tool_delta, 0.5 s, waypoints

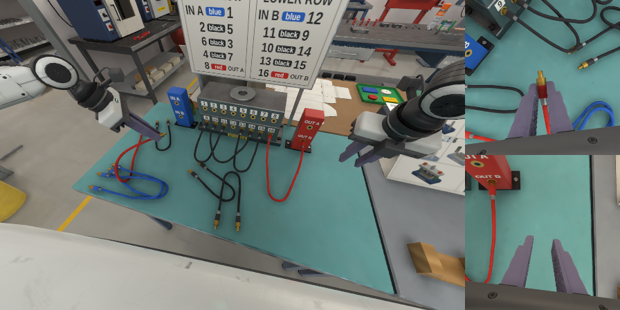R 341 359 265, 13 96 26, 90 0 -44, 30. L -263 377 382, 39 90 21, 47 0 -88, 15. Base. Head 10 52. Camera 1367, 0 79 62, 100 0 0

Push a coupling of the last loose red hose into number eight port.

R500500500 L473526442495504508485 E500500
